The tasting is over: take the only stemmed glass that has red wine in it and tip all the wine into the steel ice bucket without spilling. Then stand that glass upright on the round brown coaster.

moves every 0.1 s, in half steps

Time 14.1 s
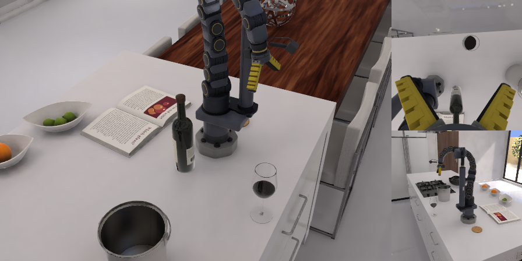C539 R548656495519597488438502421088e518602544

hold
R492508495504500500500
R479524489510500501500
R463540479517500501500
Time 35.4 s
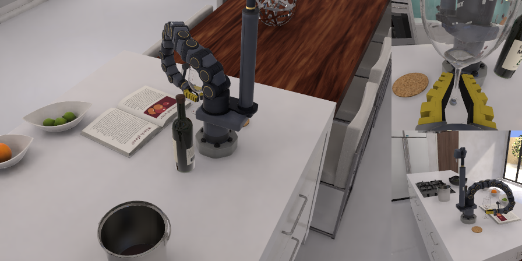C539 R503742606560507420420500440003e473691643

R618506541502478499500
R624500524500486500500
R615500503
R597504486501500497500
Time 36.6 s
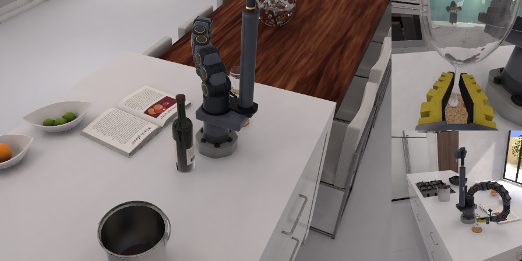C539 R540746604562507422422500438003e508695650

hold
R500500500
R500506500
R499518503
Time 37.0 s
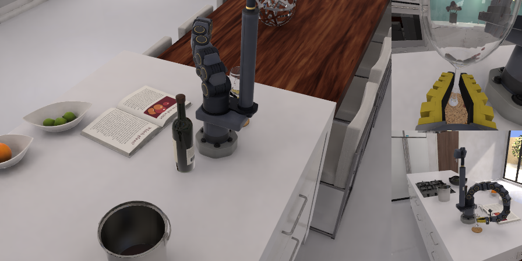C539 R540747604562507422422500438003e508696650

R498526504
R498530501
R500528500
R500522500
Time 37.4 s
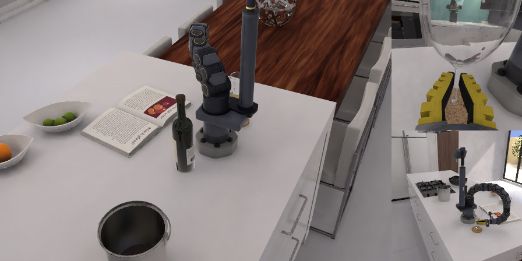C539 R540753604562506422422500438003e505702650

R500514500
R500508500
R500504500
R500502500
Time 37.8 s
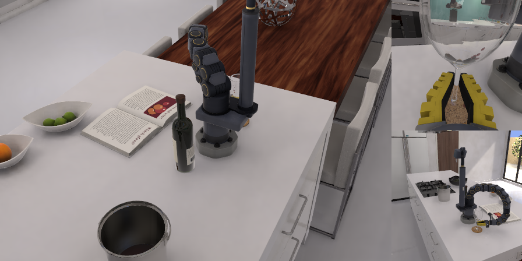C539 R540755604562507422421500438003e504704650

hold
hold
R500500500500500500540
R500500500500500500540
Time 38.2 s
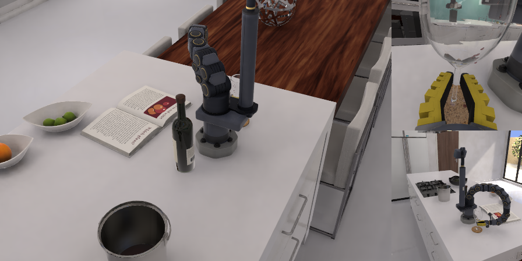C539 R540755604562507422422500438009e504704650

R500500500500500500540
R500500500500500500516
R498500501500500500515
R488498515
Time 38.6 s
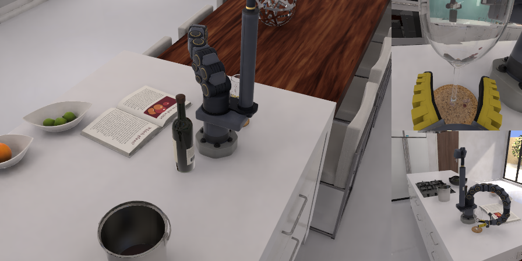C539 R539755604562507422421500438062e504704650

R476496529
R462492548
R452484559
R450478563
